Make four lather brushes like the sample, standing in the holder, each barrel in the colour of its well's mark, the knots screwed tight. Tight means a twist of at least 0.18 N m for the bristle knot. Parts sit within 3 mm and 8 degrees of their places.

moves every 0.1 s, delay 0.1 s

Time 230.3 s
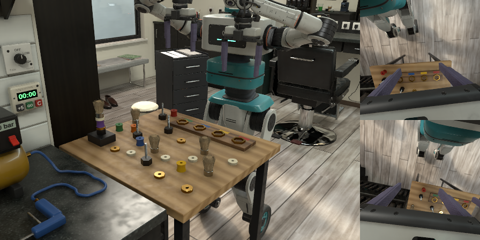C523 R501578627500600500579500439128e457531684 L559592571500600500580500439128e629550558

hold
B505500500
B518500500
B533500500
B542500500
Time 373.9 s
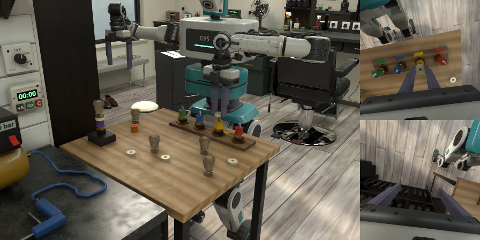C523 R426605656500600500579500439128e437571722 L537624538500600499572499430031e610560521

hold
L500501500
hold
hold
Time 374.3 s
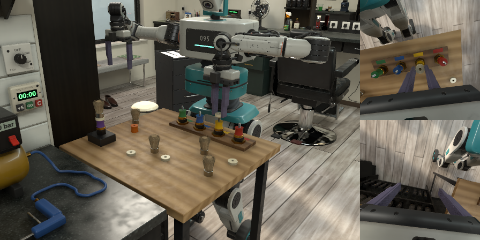C523 R427605656500600500579500439128e437571722 L537624539500600499572499430031e610560521

L500501501
L500502501
L500503501e500497500
L500504500
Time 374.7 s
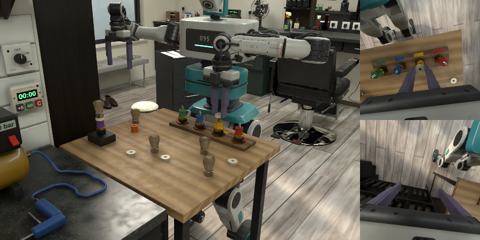C523 R426605656500600500579500439128e437571722 L537625539500600499572499430031e610560521

L500505500
L500505500
hold
hold
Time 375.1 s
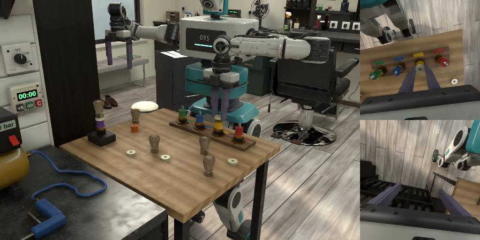C523 R427605656500600500579500439128e437571722 L537627539500600499572499430031e610560521

hold
L500502500
L500504500
L501506500
L501506500
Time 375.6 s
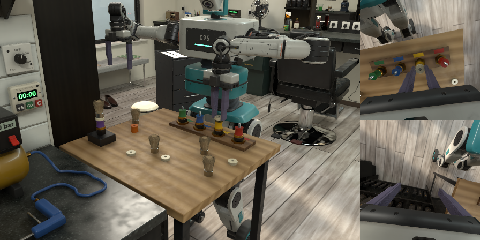C523 R426605656500600500579500439128e437571722 L537628539500600499572499430031e610560521

hold
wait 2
L500500500500500500523
hold
hold
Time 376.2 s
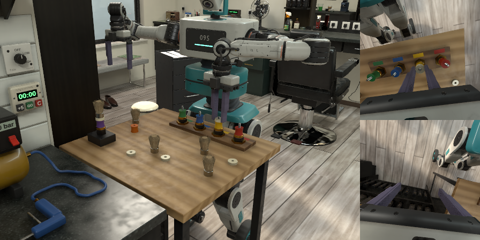C523 R426605656500600500579500439128e437571722 L537629539500600499572500430031e610561521

hold
hold
hold
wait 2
L500496500
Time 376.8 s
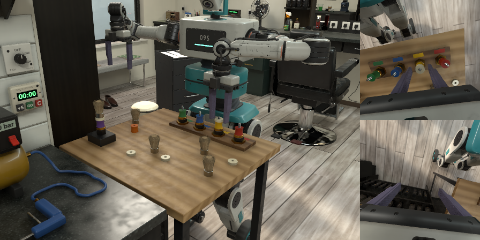C523 R426605656500600500579500439128e437571722 L537629539500600499572500430054e610561521

L500490499
L500483493
L501480485500499500500
L503487473500498500500
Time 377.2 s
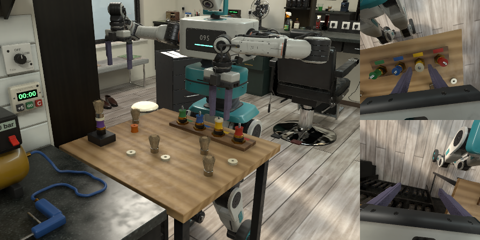C523 R426605656500600500579500439128e437571722 L537625537500600499572500430054e611560521

L505496462500497500500
L506500458500497499500
L505499457500497500500
L505499455500497500500
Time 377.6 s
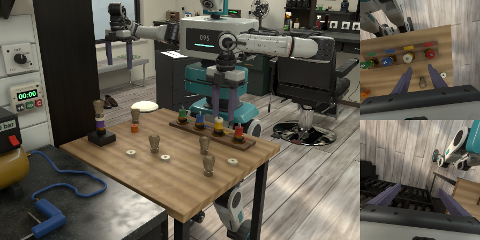C523 R427605656500600500579500439128e437571722 L539621523500600500574500433054e614560522

L507499454499496500500e500498500
L507499456499497500500
L507501458499497500500
L506509463499497500500
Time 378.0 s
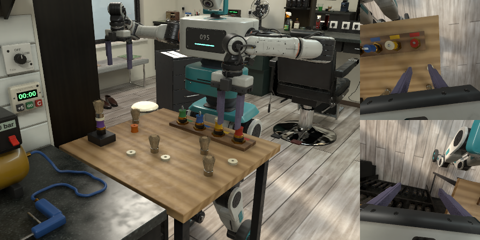C523 R427605656500600500579500439128e437570722 L542621503500600501577500437054e614560522

L505519469499498500500
L502530481499499500500
L500538493
L499538499
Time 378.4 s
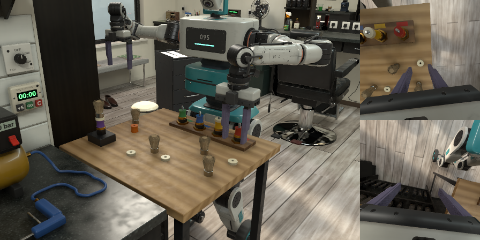C523 R427605656500600500579500439128e437570722 L544629490500600501579500439054e612563521

Re499500500 L499533500e499508500
L500523500
L500513500
L500506500
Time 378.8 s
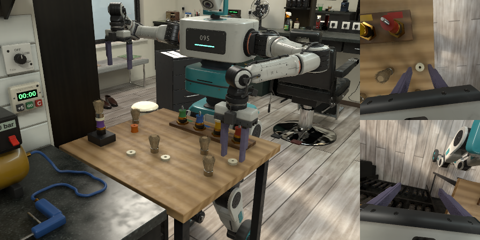C523 R426605656500600500579500439128e437571722 L544643489500600500579500439054e611567521

L500502500
hold
hold
L500502500
L500505500
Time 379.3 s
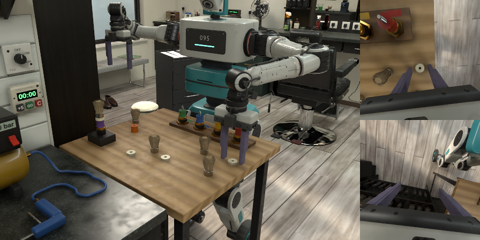C523 R426605656500600500579500439128e437570722 L544645489500600500579500439054e611568521

L501506501
L501505501
hold
L500501500
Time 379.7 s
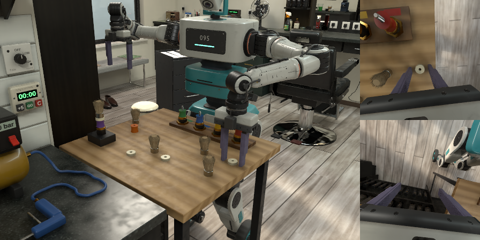C523 R427605656500600500579500439128e437570722 L544647490500600500579500439054e611569521

L500500500500500500460
L500500500500500500460
L500500500500500500460
hold
hold
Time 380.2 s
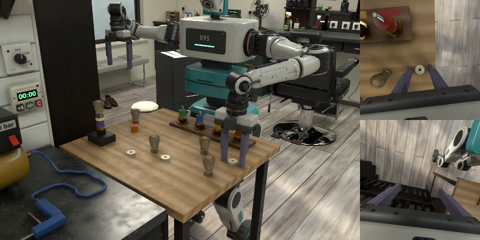C523 R426605656500600500579500439128e437570722 L544647490500600500579500439047e611569521

L500500500500500500464
hold
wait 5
L500494501
L500487501
